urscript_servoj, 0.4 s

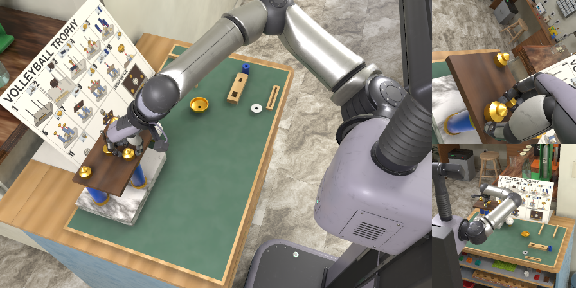R joints 110 30 72 99 -104 -55 55, 546 20 180, 0 0 -100, 93 37 0, 17, tips 11 19 104, 13 59 105, 6 36 59, -8 35 53. Torso joints 749. Base. Camera 207 372 866, 19 -53 -83, -94 -33 -1
servoj([1.9125, 0.5316, 1.2598, 1.7320, -1.8171, -0.9648, 0.9513])
rq_move(203)
set_thumb([0.011, 0.019, 0.104])
set_index([0.013, 0.059, 0.105])
set_middle([0.006, 0.036, 0.059])
set_ring([-0.008, 0.035, 0.053])
set_torso([0.749])
set_base([0.000, 0.000, 0.0000])

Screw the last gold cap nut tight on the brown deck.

servoj([1.9130, 0.5310, 1.2598, 1.7312, -1.8171, -0.9654, 0.9515])
rq_move(244)
set_thumb([-0.002, 0.029, 0.105])
set_index([0.027, 0.049, 0.105])
set_base([0.000, 0.000, -0.0005])
